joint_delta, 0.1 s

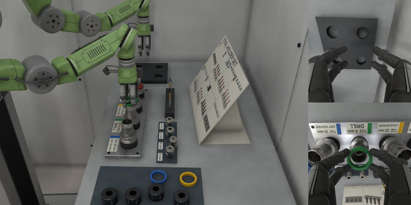R joints -33 -17 77 45 48 -132 -5, 436 31 139, 0 0 -100, 6 100 0, 38, tips 19 -27 146, 18 28 146, -18 27 146, -18 -27 146. L joints 39 18 38 46 134 129 1, 486 523 118, 0 0 -100, 6 100 0, 52, tips 18 34 147, 18 -34 147, -18 -34 146, -18 35 147. Torso joints 825. Base. Camera 532 -1003 812, 0 83 -55, 100 -1 -3

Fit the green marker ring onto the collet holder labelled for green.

R501500493503497507494486t499513496i500481494m500480494r500518494 L500499501500500500499499i500499499m500499500r500500500 B500500500
